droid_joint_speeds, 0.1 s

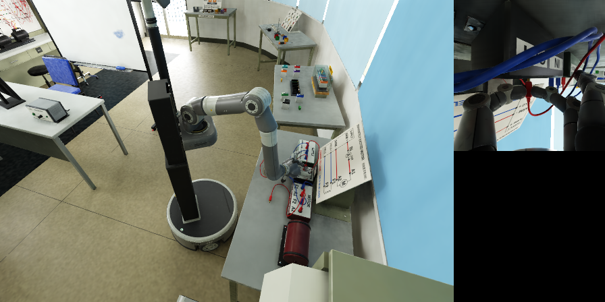R joints 44 60 -3 107 -43 -76 -54, 642 -290 80, 90 22 -37, -22 97 2, 6, tips 0 -17 157, 30 94 176, 0 12 160, -30 94 176. Torso joints 813. Base. Camera -4 -1008 1062, 16 70 -70, 97 -25 -3

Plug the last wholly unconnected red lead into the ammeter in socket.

[0.00, 0.10, 0.01, -0.06, 0.02, -0.01, -0.03, 1.00, 0.000, 0.000, 0.000, 0.000, 0.000, 0.000, 0.000, 0.000, 0.000, 0.000, 0.000, 0.000, 0.000, 0.000, 0.000, 0.00]
